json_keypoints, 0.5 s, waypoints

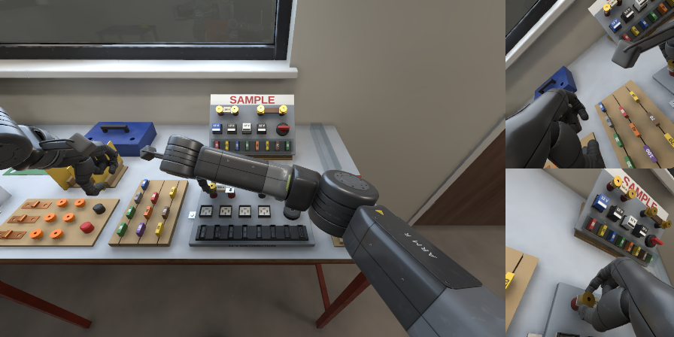R 513 123 60, 0 1 -100, 96 -27 0, 8, tips 15 32 124, 16 65 125, 7 45 62, -10 42 56, -22 42 51. L 433 334 163, 0 0 -100, -100 1 0, 19, tips 17 -23 107, 17 -71 108, 6 -43 74, -10 -40 66, -21 -39 60. Base. Head 0 40. Camera 104 4 512, 73 0 -68, 0 -100 0
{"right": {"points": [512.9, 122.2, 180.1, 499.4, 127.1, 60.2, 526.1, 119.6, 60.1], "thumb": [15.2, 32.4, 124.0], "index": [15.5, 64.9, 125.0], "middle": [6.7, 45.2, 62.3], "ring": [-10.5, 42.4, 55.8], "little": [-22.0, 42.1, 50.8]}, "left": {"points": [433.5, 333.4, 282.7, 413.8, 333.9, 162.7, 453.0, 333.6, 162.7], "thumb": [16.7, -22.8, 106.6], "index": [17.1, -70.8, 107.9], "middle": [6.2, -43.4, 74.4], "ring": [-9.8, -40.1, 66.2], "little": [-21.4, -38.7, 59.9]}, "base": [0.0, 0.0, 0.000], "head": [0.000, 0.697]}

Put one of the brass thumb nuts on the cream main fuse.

{"right": {"points": [511.6, 122.8, 178.6, 502.9, 127.0, 58.6, 520.8, 118.2, 58.6], "thumb": [17.0, 48.6, 118.7], "index": [18.0, 47.9, 119.4], "middle": [6.7, 44.4, 63.1], "ring": [-10.7, 42.7, 55.5], "little": [-21.6, 42.1, 50.8]}, "left": {"points": [433.1, 333.2, 283.1, 413.6, 333.6, 163.1, 452.7, 333.2, 163.1], "thumb": [16.7, -22.6, 106.6], "index": [16.7, -70.1, 107.9], "middle": [6.3, -43.5, 73.8], "ring": [-9.9, -40.1, 65.9], "little": [-21.2, -38.7, 59.9]}}
